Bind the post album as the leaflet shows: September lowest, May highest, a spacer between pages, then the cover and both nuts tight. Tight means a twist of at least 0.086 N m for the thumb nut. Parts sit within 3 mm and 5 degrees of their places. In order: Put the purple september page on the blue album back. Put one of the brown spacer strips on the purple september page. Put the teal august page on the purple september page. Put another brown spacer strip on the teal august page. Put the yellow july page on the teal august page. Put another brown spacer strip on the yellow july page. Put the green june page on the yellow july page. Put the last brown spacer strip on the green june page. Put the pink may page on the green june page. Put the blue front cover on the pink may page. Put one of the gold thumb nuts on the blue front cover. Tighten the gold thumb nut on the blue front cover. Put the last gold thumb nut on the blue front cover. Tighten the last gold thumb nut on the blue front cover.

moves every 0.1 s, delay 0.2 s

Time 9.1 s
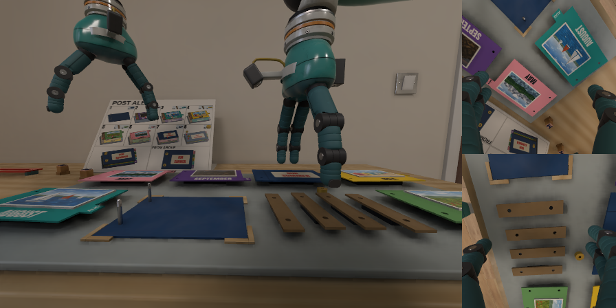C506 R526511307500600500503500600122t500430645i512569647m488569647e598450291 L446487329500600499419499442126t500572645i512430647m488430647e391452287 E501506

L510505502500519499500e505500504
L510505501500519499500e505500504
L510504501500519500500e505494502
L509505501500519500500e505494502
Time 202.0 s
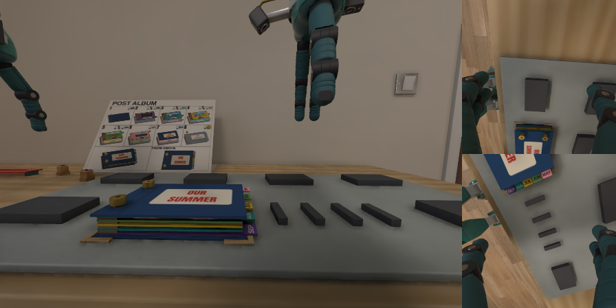C506 R526492304501600500533500594126t500425646i512574647m488574647e598449291 L412494310500600500502500600124t500571646i512430647m488430646e368450252 E501506

hold
hold
hold
hold
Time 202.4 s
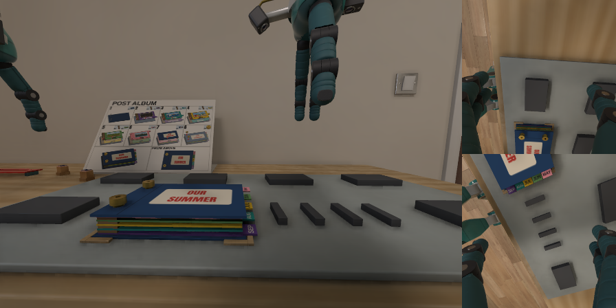C506 R526492304501600500533500594126t500425646i512574647m488574647e598449291 L412494310500600500502500600124t500571646i512430647m488430646e368450252 E501506

hold
hold
hold
hold
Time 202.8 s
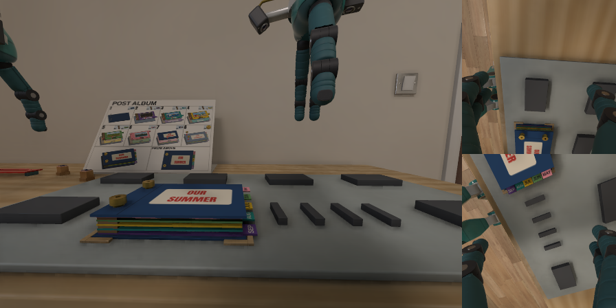C506 R526492304501600500533500594126t500425646i512574647m488574647e598449291 L412494310500600500502500600124t500571646i512430647m488430646e368450252 E501506

done
